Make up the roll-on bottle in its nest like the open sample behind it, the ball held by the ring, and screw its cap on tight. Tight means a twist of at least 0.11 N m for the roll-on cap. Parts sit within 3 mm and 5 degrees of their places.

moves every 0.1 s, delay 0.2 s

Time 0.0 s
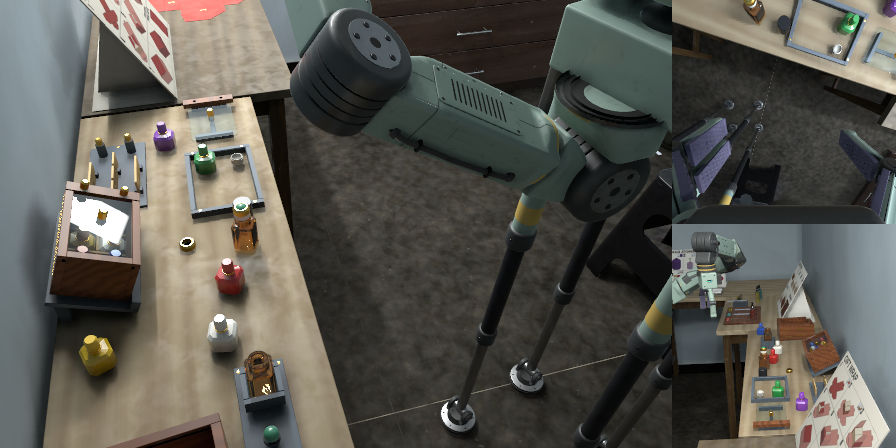C543 R498605463500600499448501585120e504569376

hold
R498501501
R495502502500501500493
R490504503
R485506505500502500489
R480509507500503500500
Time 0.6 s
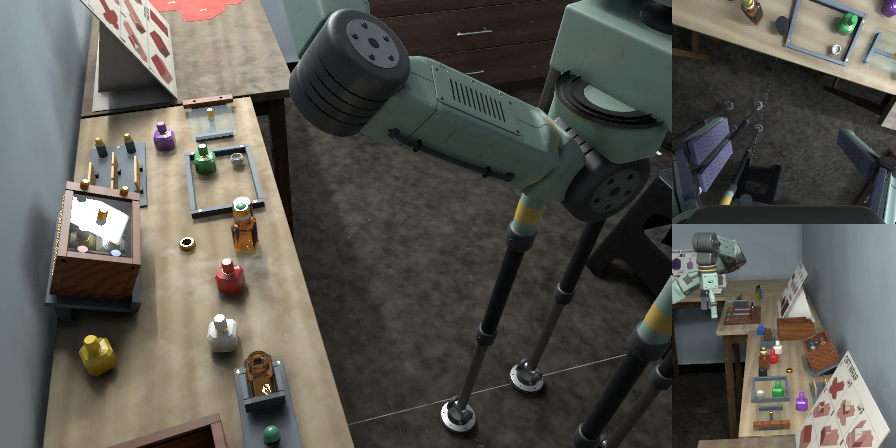C543 R497605463500600499449501586115e504569377

R476511509500503500487
R473513509500504500500
R470514509500504501484
R469516510500504501500
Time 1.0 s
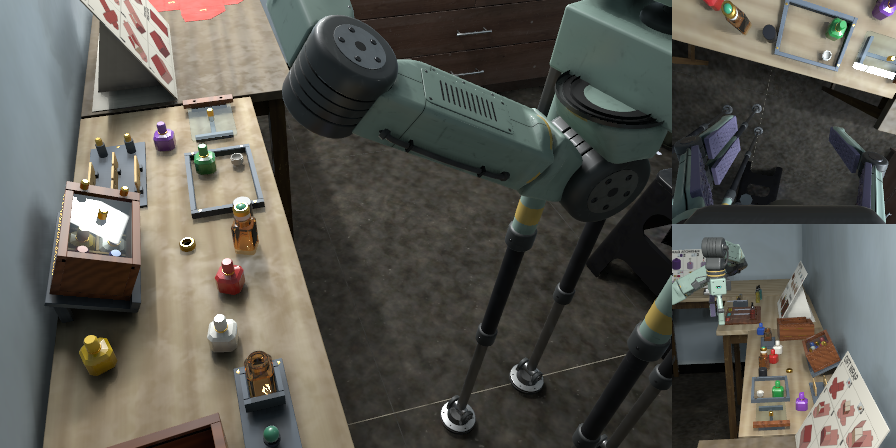C543 R487609467501600499452501588100e501572380

R467519511501505501484
R466522511501505501500
R467524511500505500483
R470526510500505501500
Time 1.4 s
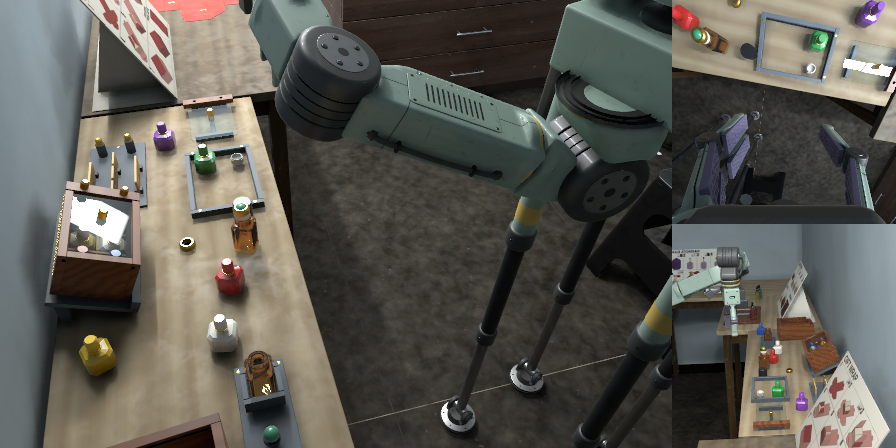C543 R471618472500600499460501592078e497579388

R472529510500505501486
R475531510501505501500
R479531509501505501487
R481530506500504501500
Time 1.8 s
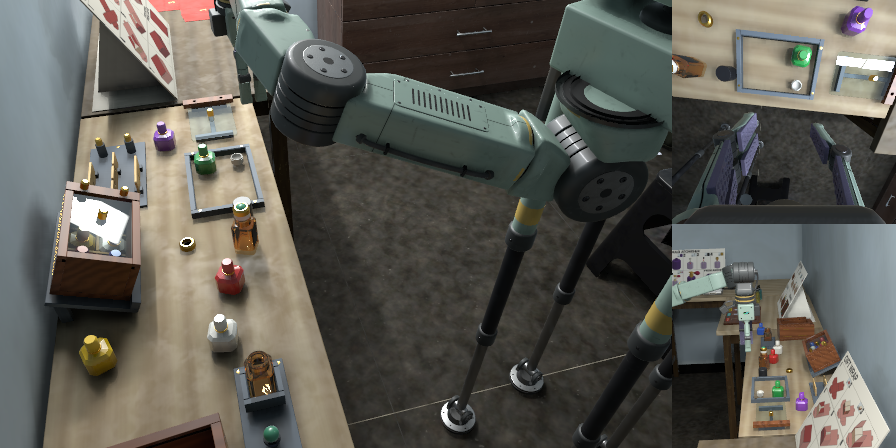C543 R460629476501600499466502594061e495585394

R483527505500504501491
R486524504500504501500
R490520503501503501497
R493516502501502500500
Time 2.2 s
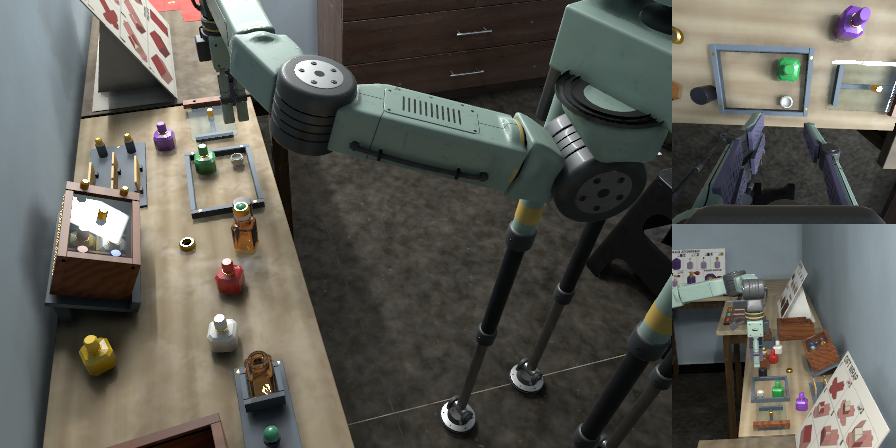C543 R452642478500600499472501596046e494592399

R495511501
R498506501
hold
hold
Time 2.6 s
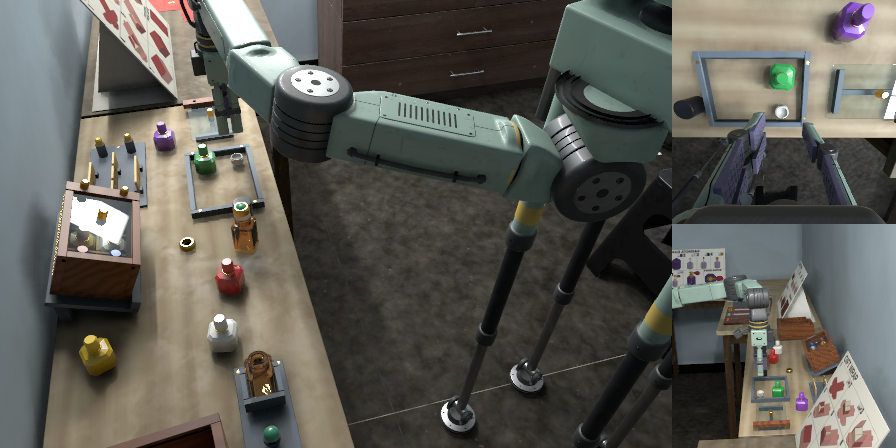C543 R449648479500600499475501597045e493596400

R500500500
R500504500
R501509500
R502515500500501500500
R502520500
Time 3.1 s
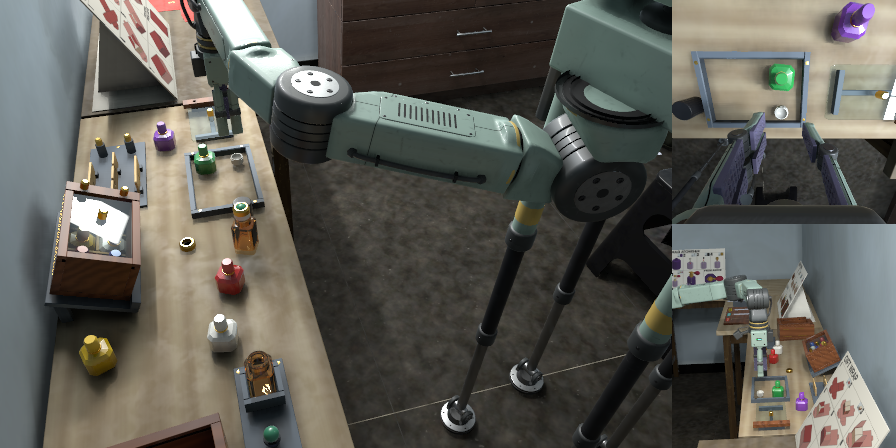C543 R450649479500600499475500597045e493597400

R502521499
R501520499
R501516500
R501511500
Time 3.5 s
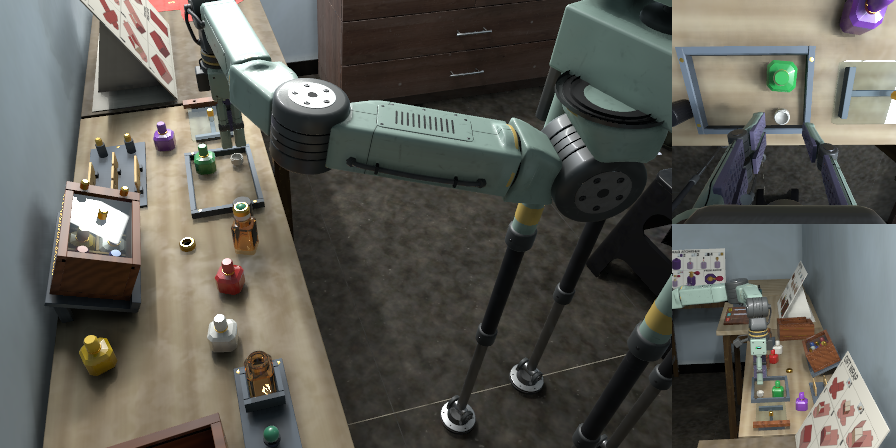C543 R450658479500600499476501597045e492601399

R501505500
hold
hold
R500503500499500500497
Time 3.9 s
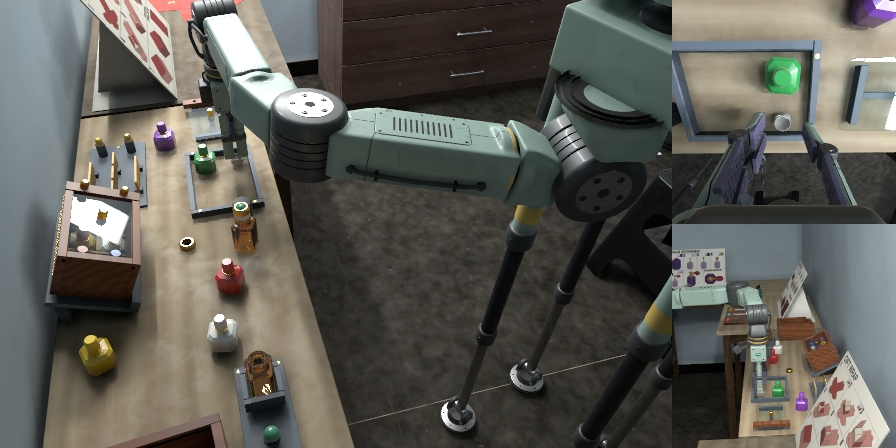C543 R451662479500600499476501597045e492603398

R500507501499500500494
R500511501
R500513499
R500511499
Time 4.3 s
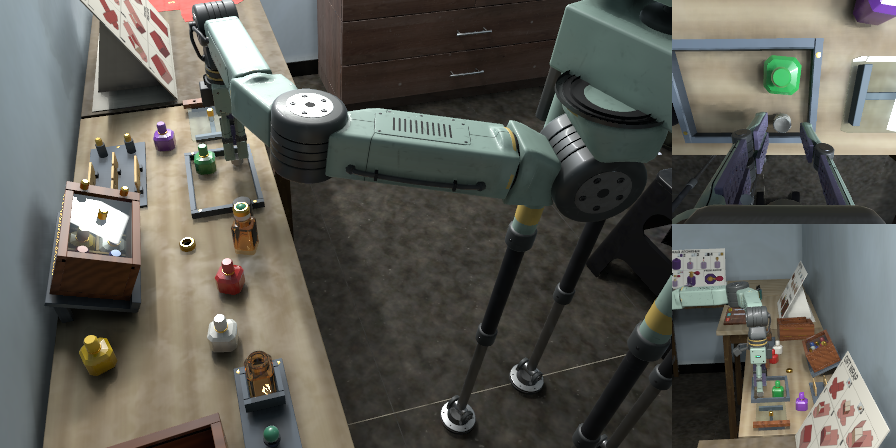C543 R451664479500600499476501597039e492603399

R500508500
R500504500
R500501500500500501497
hold
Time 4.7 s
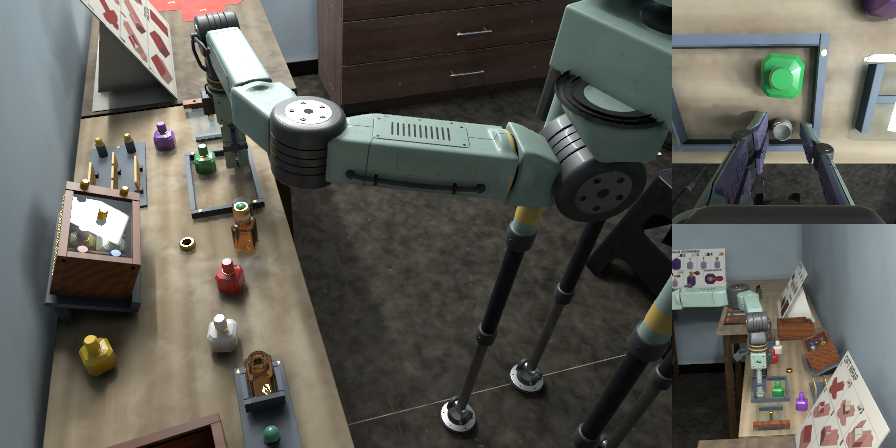C543 R451668479500600499476501597039e492606399

R500500500
hold
hold
R500500499500500499496
R500500498500500500488
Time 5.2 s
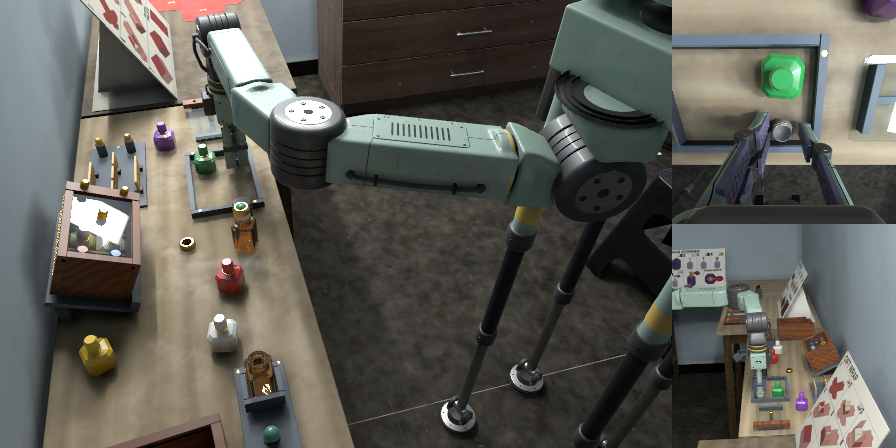C543 R451668479499600499475501597036e492606399

hold
R500500500500500500500
hold
hold
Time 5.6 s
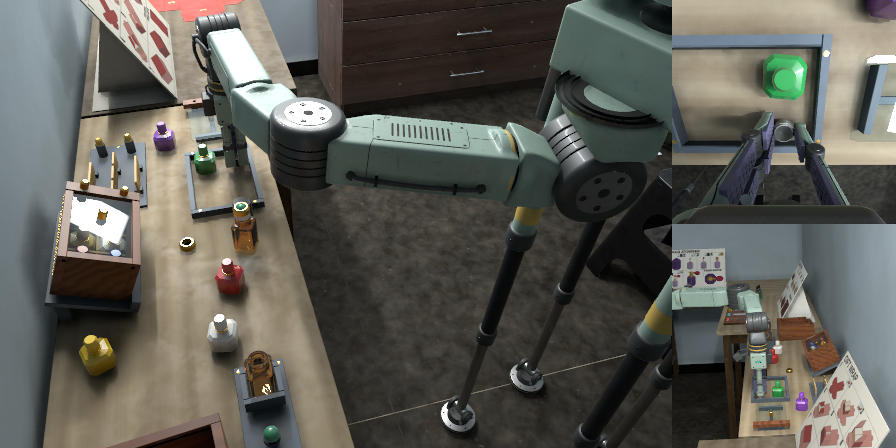C543 R451668479499600499475501597024e492606398

hold
R500500500500500500490
R500500500500500500490
R500500500500500500490
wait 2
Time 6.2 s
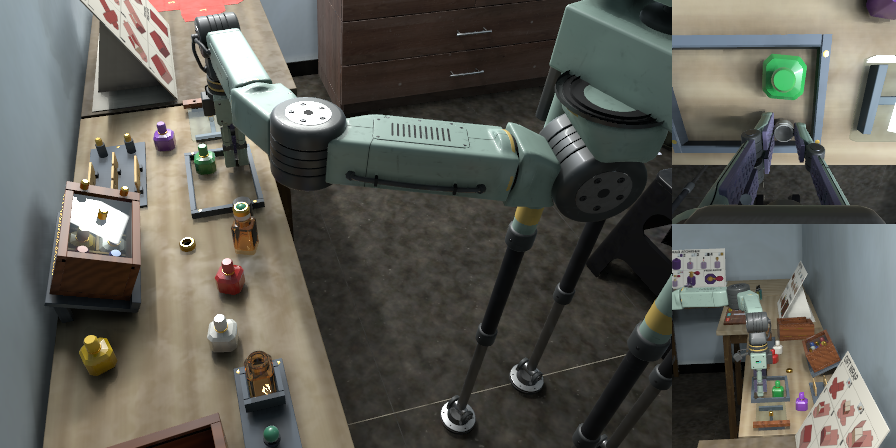C543 R451668479500600499475501597024e492606398

hold
hold
hold
R501498500
R501495500
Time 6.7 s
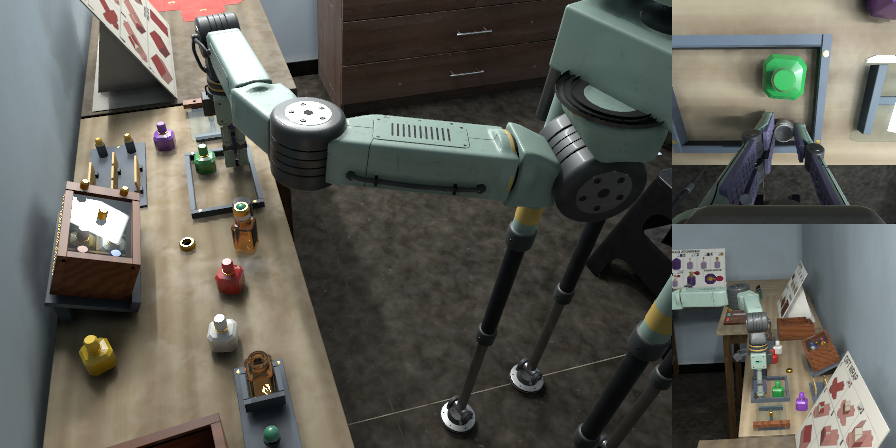C543 R451668479500600499475501597023e492606398

R500490500
R500486500
R500480499
R501476498
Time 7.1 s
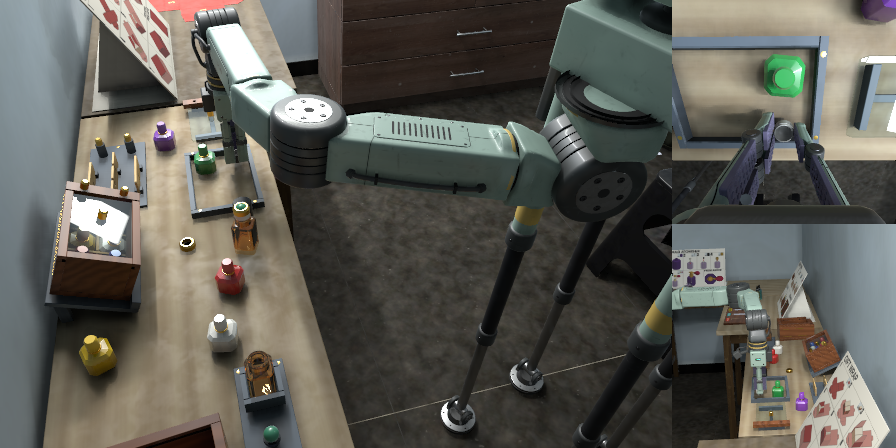C543 R451665479499600499475501597023e492604398

R500472497
R500469495
R501467491
R503466486
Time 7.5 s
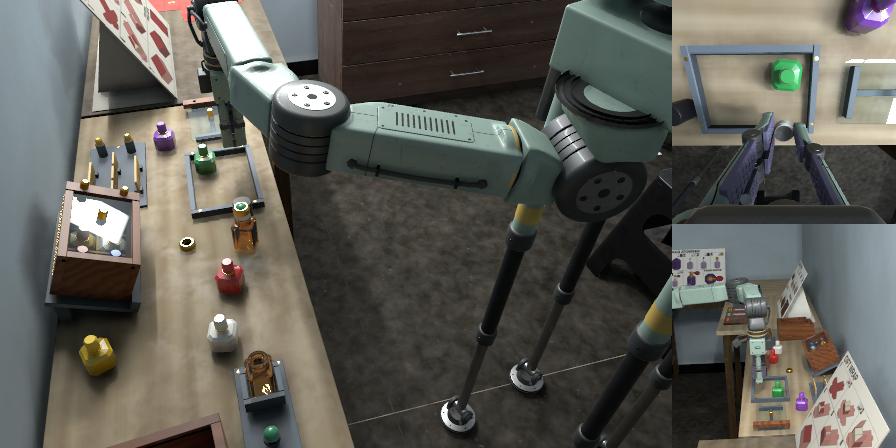C543 R451654478499600499476501597023e492599398

R505469480
R507471474
R508475468
R508479463500500499500
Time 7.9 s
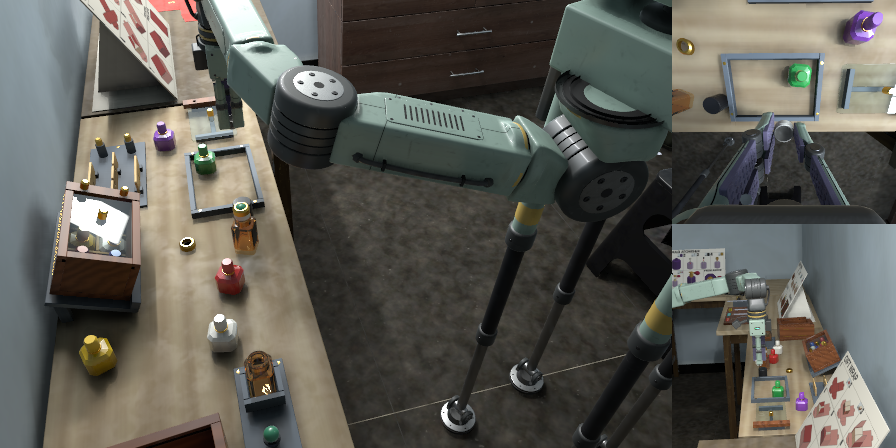C543 R453638469499600499475501597023e494590389

R508484459
R508488455
R508492454
R508495452
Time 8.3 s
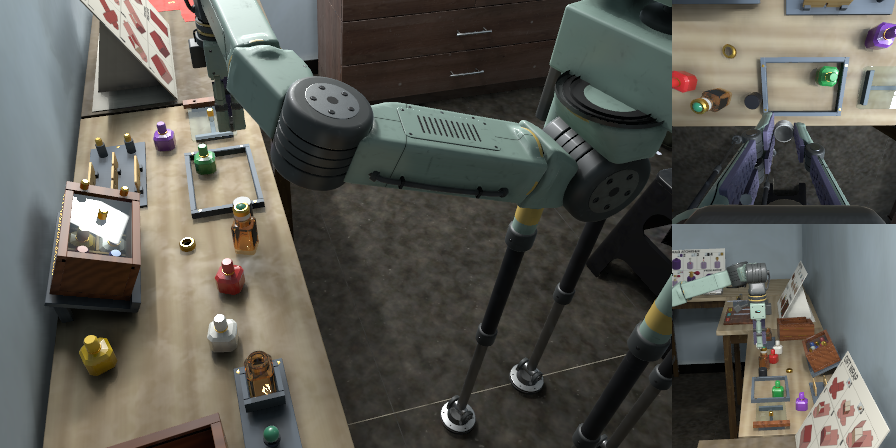C543 R456631453499600499475500597023e497587377

R508497451
R508498452
R509500454
R510500455
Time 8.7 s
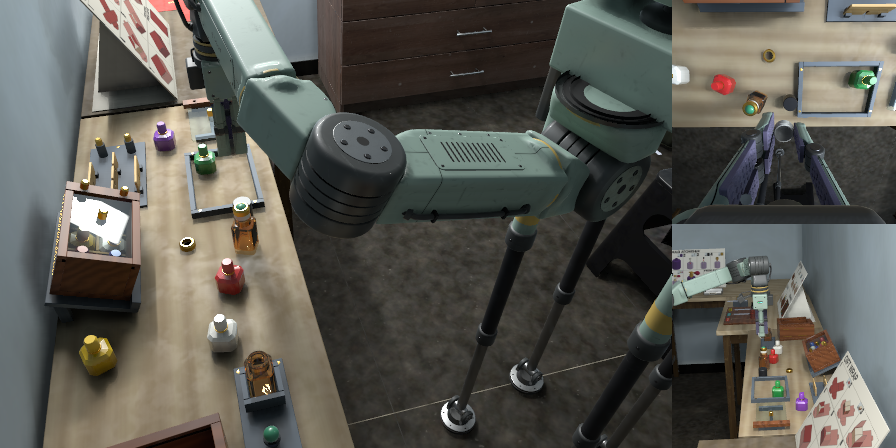C543 R460629432499600499475500597023e503586358

R509500457e526493467
R508500458e527491470
R507500461e524497474
R506501462
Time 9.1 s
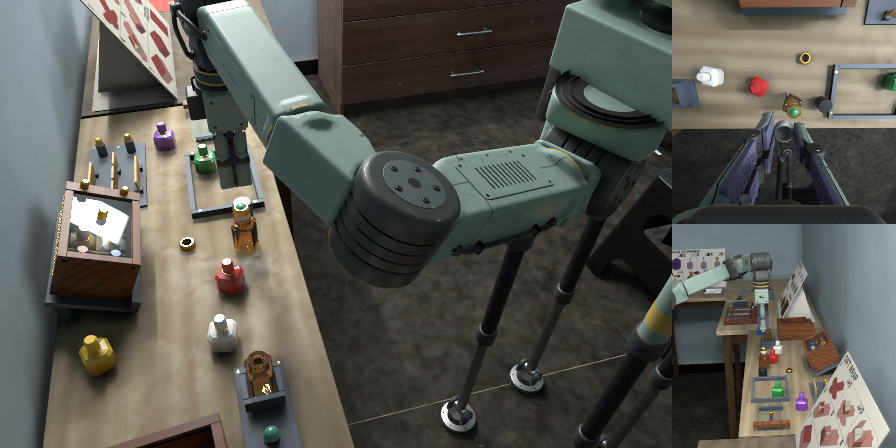C543 R463629413499600499475501597023e513586342

R506502466
R505501469
R505501473
R505502476
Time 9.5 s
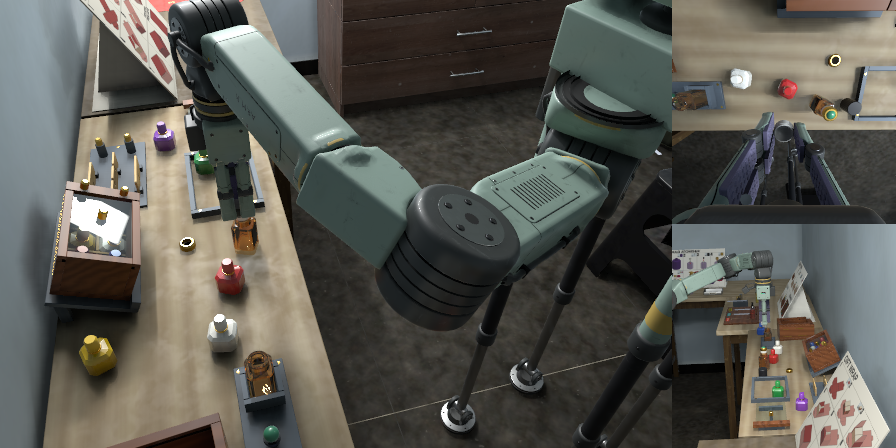C543 R466629397500600499475501597023e523586331

R505502480
R504501484
R502500489
R501500493
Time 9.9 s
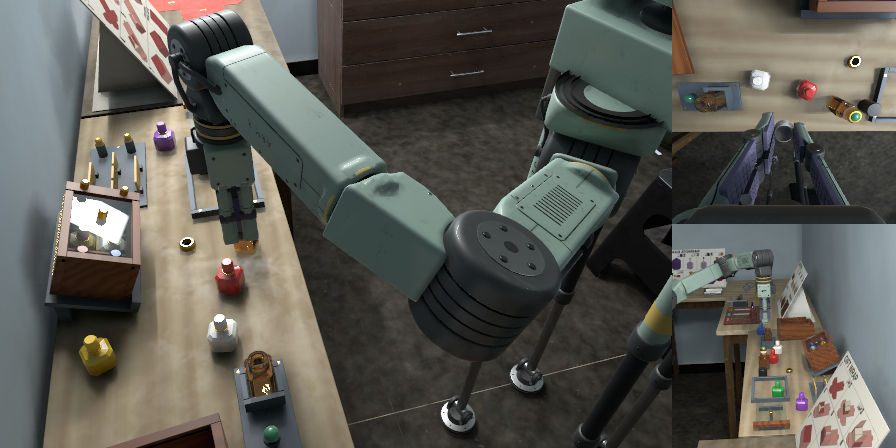C543 R468630387500600499475501597023e530588324

hold
hold
R500500500
hold
R500500499
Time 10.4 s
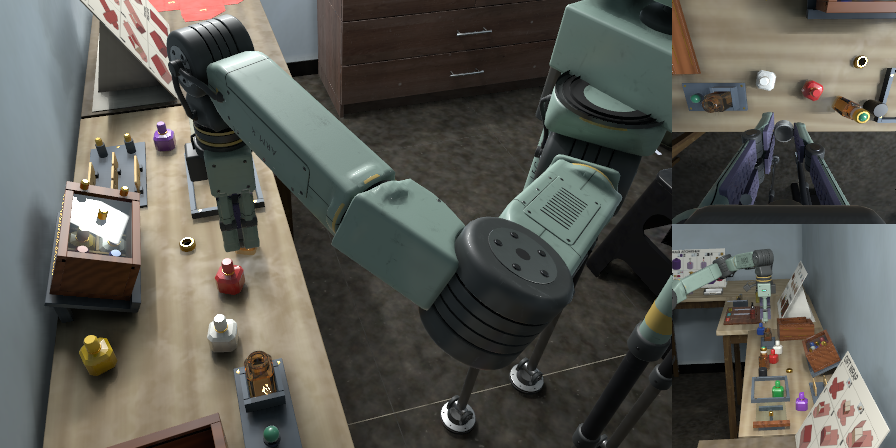C543 R469630384500600499475501597023e532588323

R502500495
R503499490
R505499481501500500500e518490492
R506500473e525486490
R508500467
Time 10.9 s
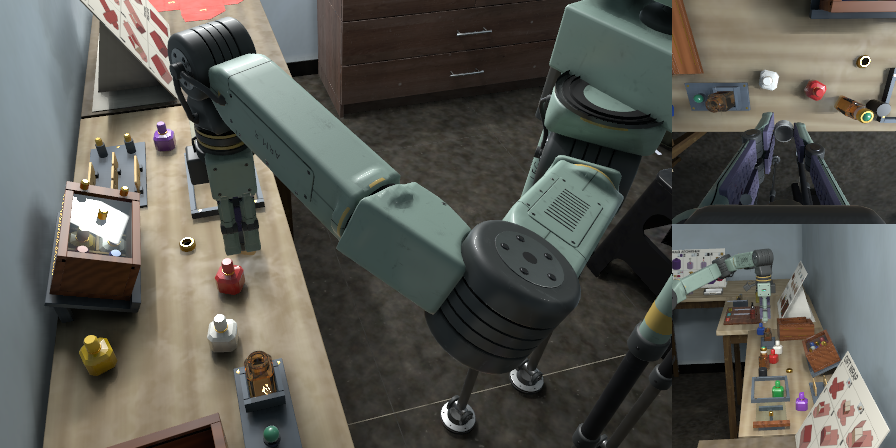C543 R470630381500600499476501597023e536587321

R508501463
R507502462
R507504462
R507507466
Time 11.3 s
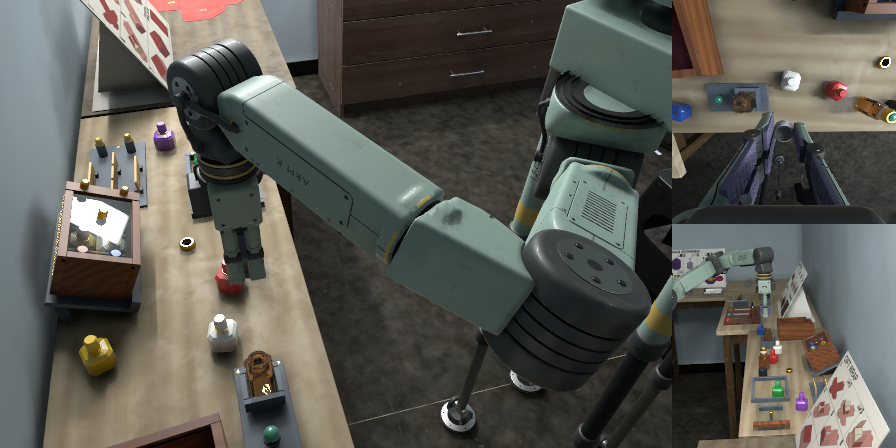C543 R473630366500600500475500597023e547587315

R506508471
R505507479
R504506487
R502504495
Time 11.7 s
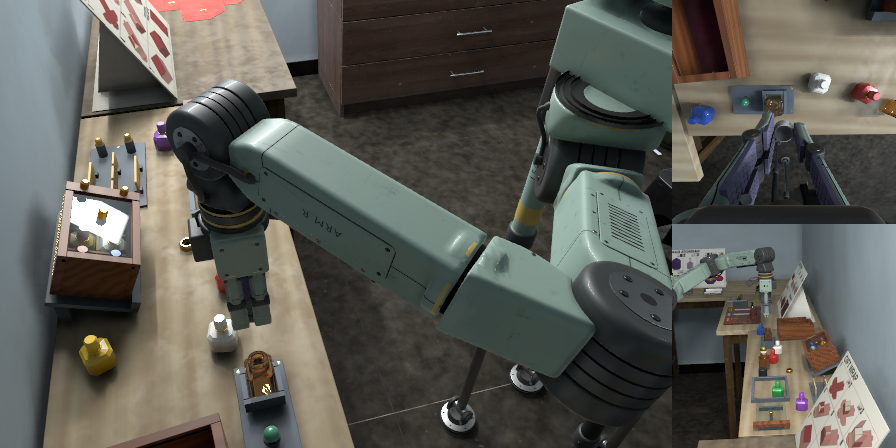C543 R475632353500600500476500597023e553590312

R500501499500499500500
hold
hold
R500504500
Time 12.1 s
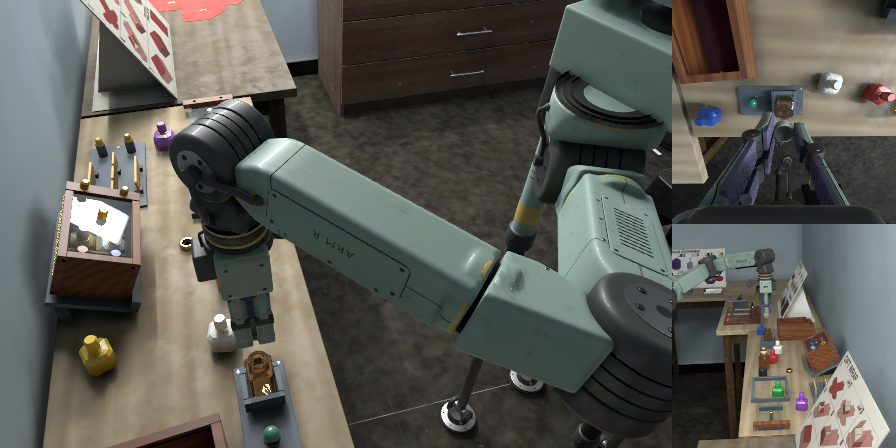C543 R476634350500600500475500597023e556591310

R500508499
R500513499
R500517500
R500519501499501500500
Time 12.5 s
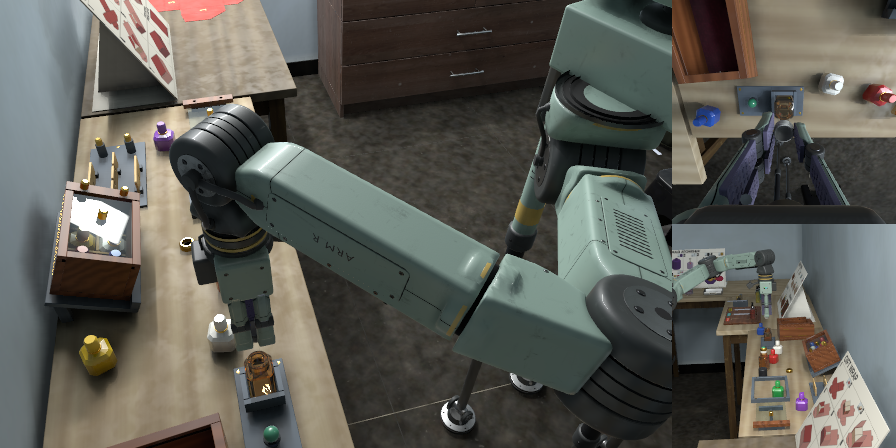C543 R476636350500600500475500597023e556592310

R500518501
R499514501
R499509500
R500505500
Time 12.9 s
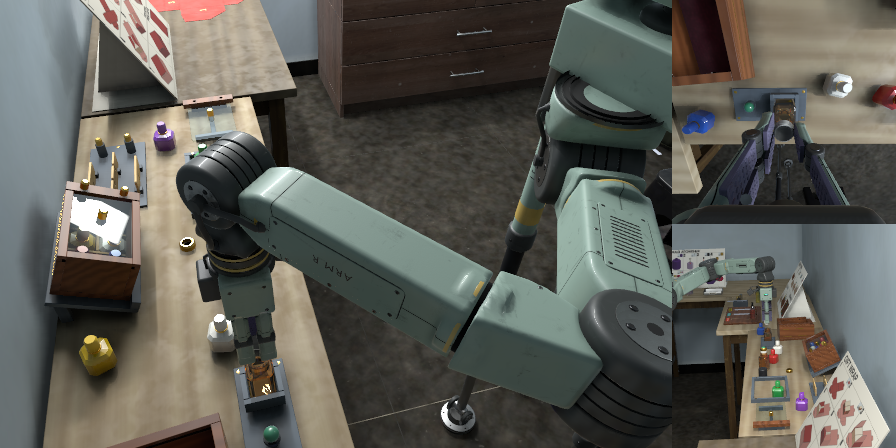C543 R476644350500600499476501597023e556596309

hold
hold
hold
R500500500
